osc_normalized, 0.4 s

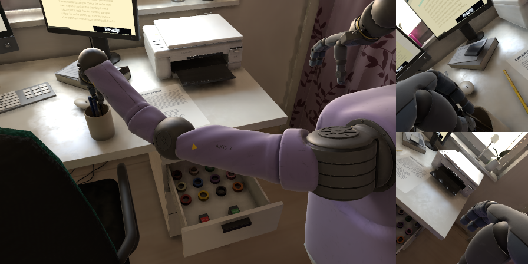R 409 63 620, 0 0 -100, 100 0 0, 83, tips 17 -11 104, 26 92 107, 7 92 107. L 684 636 479, 8 2 -100, -95 -29 -9, 2, tips 17 -28 106, 26 -46 107, 7 -46 107. Camera -137 574 977, 73 -23 -64, -30 -95 0

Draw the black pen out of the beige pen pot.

[0.000, 0.000, 0.000, 0.000, 0.000, 0.000, -1.00, 0.000, 0.000, 0.000, 0.000, 0.000, 0.000, 0.000, 0.000, 0.000, 0.000, 0.000, 0.000, 0.000, 0.000, 0.000, 1.00, 0.000, -0.044, -0.012, 0.000, 0.024, -0.012, 0.000, 0.006, -0.006]
